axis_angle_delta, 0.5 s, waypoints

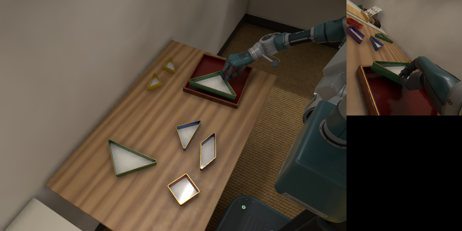R 446 -348 65, 27 40 -87, 56 67 48, 0, tips 15 41 124, 24 52 126, 6 53 125, -10 43 56, -22 42 51. Camera 167 436 908, 35 -47 -81, -83 -56 -3

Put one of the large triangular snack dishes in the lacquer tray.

position: 0.0 0.2 -1.3; rotation: 0.73 -0.63 0.28 0.3; thumb: 0.7 3.5 -1.9; index: -0.7 -2.4 -1.2; middle: -0.3 -2.4 -1.8; ring: 0.0 0.0 0.0; little: 0.1 -0.1 0.1
